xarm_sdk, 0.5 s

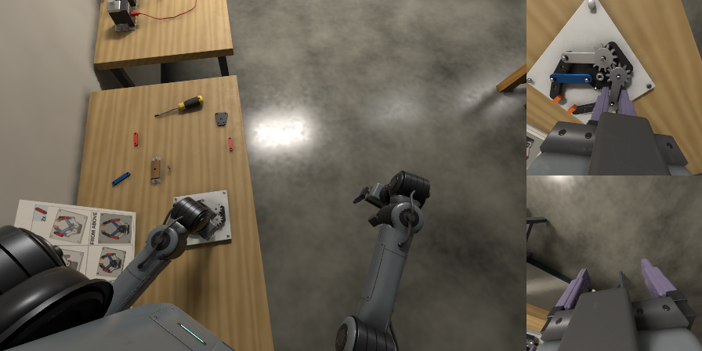R 536 -177 69, 0 0 -100, 0 -100 0, 94. L 208 239 42, 0 0 -100, -17 -99 0, 21. Base. Camera 206 29 835, 29 18 -94, 53 -85 0
right.set_servo_cartesian([535.8, -176.9, 69.4, 180.0, 0.0, 0.0])
right.set_gripper_position(850)
left.set_servo_cartesian([208.0, 239.2, 42.2, -179.8, -0.2, -9.6])
left.set_gripper_position(190)
base.move(0.0, 0.0, 0.0)

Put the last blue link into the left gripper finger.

right.set_servo_cartesian([535.8, -176.8, 69.3, 180.0, 0.0, 0.0])
left.set_servo_cartesian([233.3, 293.5, 66.1, -180.0, -0.3, 24.5])
left.set_gripper_position(371)
